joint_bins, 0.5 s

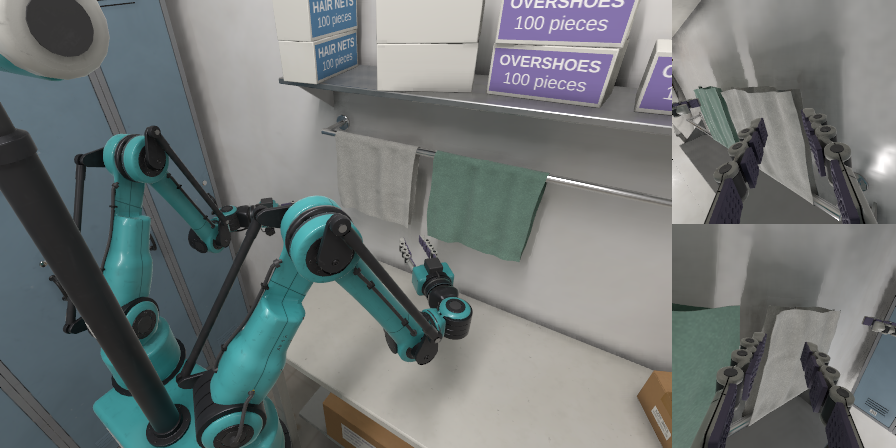R joints 32 33 151 90 77 -90, 598 -240 267, 71 71 0, -71 71 0, 40. L joints 16 31 157 90 61 -90, 607 111 261, 70 -71 0, 71 70 0, 40. Torso joints 163. Camera -121 -573 868, 64 52 -56, 60 -80 -7

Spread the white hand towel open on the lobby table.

106 134 123 128 106 128 88 106 136 117 128 105 128 87 128
